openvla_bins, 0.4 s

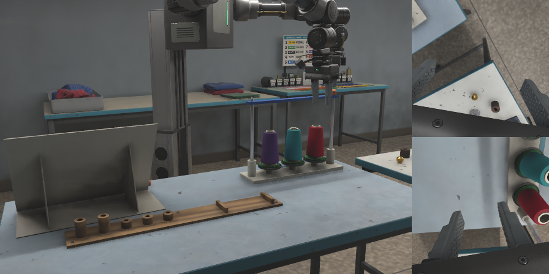R 395 -125 1335, 7 96 25, -52 -18 84, 44. L 574 -243 1753, 2 98 22, 35 -21 91, 110. Camera 485, -2 -98 -22

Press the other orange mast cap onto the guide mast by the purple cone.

74 160 94 121 112 132 103 128 128 128 128 128 128 255
